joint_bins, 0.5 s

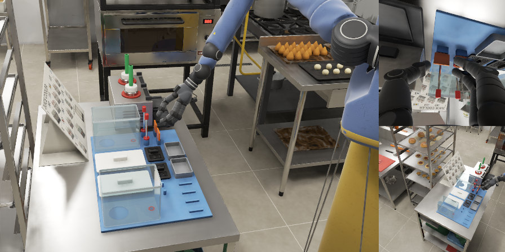R joints 56 128 -115 118 5 -15 12, 212 -910 98, 52 -39 -76, 58 82 -2, 51, tips 0 -38 177, 15 37 178, -15 36 179. Torso joints 835. Base. Camera 1535 -42 1000, -75 -42 -51, -51 86 6

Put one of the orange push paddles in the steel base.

116 120 148 117 97 145 147 82 128 129 128 128 127 128 128 127 128 128 128 128 128
